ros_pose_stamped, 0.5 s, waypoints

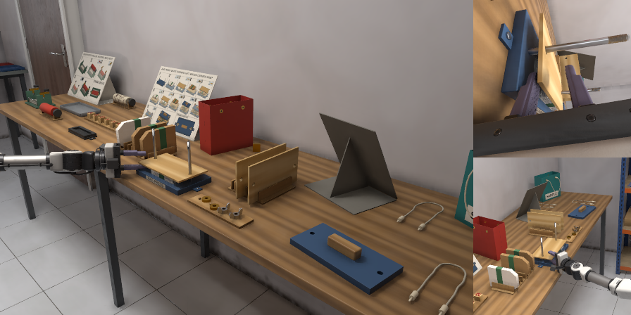R 789 -58 54, 67 -74 -8, 9 -2 100, 36. Base. Camera -130 -950 550, 81 46 -37, 49 -87 -1
pose: {position: {x: 0.7895, y: -0.0581, z: 0.0540}, orientation: {x: 0.678, y: 0.283, z: 0.227, w: 0.640}}
gripper: {position: 0.0357}
base: {forward: 0.0000, left: 0.0000, turn_left: 0.000}

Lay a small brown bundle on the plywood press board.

pose: {position: {x: 0.7702, y: -0.0353, z: 0.0569}, orientation: {x: 0.676, y: 0.289, z: 0.226, w: 0.639}}
base: {forward: 0.0003, left: 0.0000, turn_left: 0.000}
